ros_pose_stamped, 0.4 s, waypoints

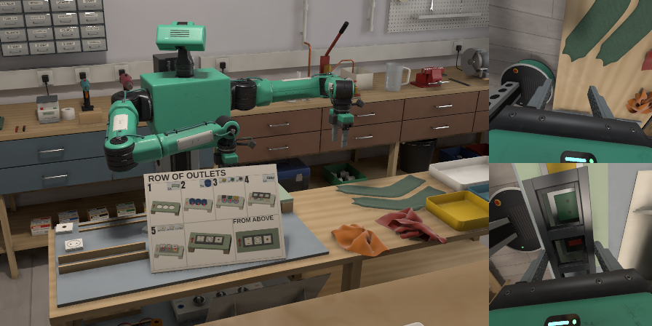R 456 17 135, 0 -1 -100, 100 -8 1, 80. L 437 501 212, 1 -1 -100, 100 -8 1, 64. Base. Camera 2071 -631 942, -84 37 -39, 41 91 0
right_pose: {position: {x: 0.4556, y: 0.0165, z: 0.1351}, orientation: {x: 0.734, y: 0.679, z: -0.003, w: 0.006}}
right_gripper: {position: 0.0798}
left_pose: {position: {x: 0.4365, y: 0.5011, z: 0.2121}, orientation: {x: 0.735, y: 0.678, z: -0.001, w: 0.005}}
left_gripper: {position: 0.0639}
base: {forward: 0.0000, left: 0.0000, turn_left: 0.000}

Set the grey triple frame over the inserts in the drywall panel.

right_pose: {position: {x: 0.4690, y: 0.0827, z: 0.1197}, orientation: {x: 0.732, y: 0.681, z: 0.001, w: 0.005}}
right_gripper: {position: 0.0699}
left_pose: {position: {x: 0.4357, y: 0.5010, z: 0.2119}, orientation: {x: 0.735, y: 0.678, z: 0.000, w: 0.003}}
base: {forward: 0.0000, left: 0.0003, turn_left: -0.001}
